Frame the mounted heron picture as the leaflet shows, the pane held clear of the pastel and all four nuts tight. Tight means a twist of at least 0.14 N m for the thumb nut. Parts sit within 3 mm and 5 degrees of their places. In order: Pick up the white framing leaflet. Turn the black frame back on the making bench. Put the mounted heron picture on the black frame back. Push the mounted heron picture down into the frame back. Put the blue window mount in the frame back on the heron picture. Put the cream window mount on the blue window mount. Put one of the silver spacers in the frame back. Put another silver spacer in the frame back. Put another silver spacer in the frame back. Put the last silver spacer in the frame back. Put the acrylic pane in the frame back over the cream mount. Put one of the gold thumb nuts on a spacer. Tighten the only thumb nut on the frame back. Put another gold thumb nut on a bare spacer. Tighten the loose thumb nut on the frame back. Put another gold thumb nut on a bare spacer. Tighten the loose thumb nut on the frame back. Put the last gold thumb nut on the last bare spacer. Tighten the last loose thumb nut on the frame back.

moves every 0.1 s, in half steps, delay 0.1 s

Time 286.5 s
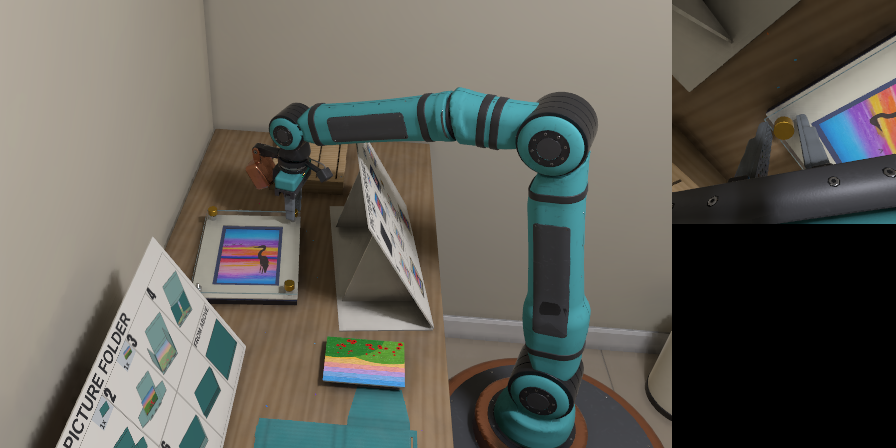C537 R488737569500600501478501402029

R502498500500352500500
R502496500500352500500
R502496501500352500500
R502496501500352500500
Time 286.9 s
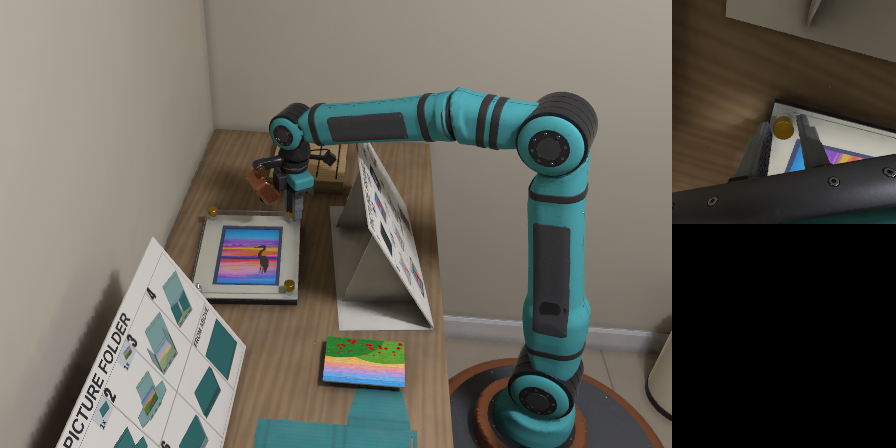C537 R488737569500600500558500418029

R501498498500352500500
R502498499500352500495
R502498499500408500500
R502498500500498500489
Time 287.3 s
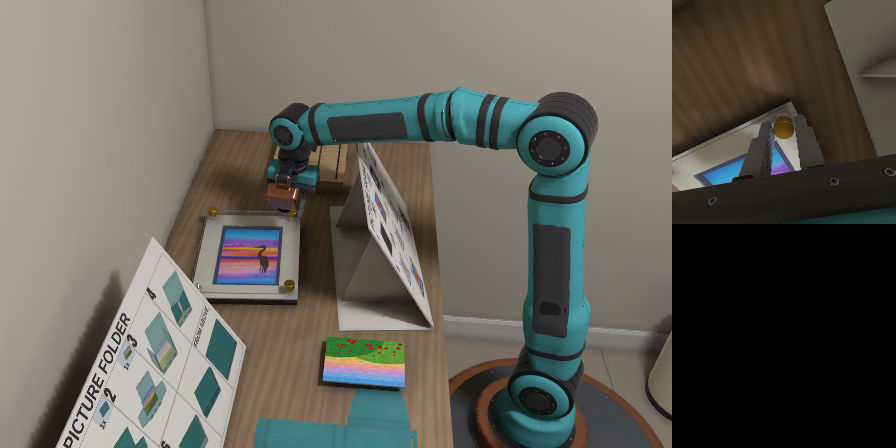C537 R488737569500600500599501487024

R502498500500582500500
R502498500500628500500
R502498500500644500500
R502498499500648500491
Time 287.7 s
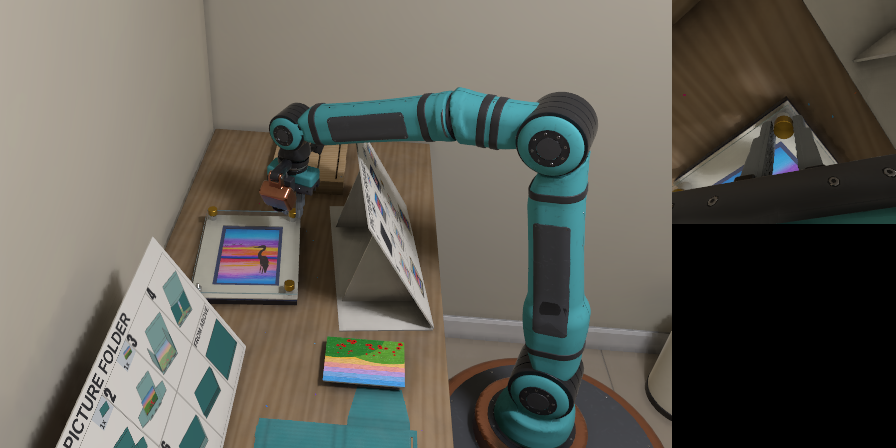C537 R487737569500600500587501451021

R503498500500648500500
R503498500500648500500
R503498499500648500500
R503498499500486500500
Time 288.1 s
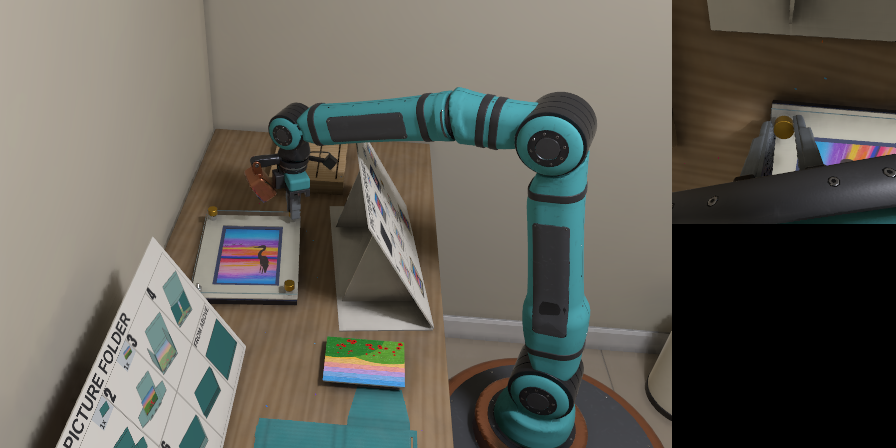C537 R487737569500600500523500403022

hold
hold
hold
hold
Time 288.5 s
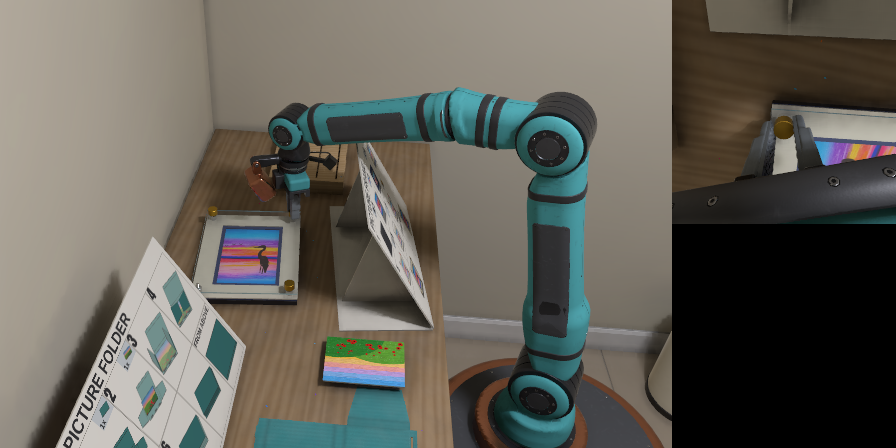C537 R487737569500600501535500406021

R503496499500520500500
R503498499500548500500
R503498499500564500500
R502498499499562502500
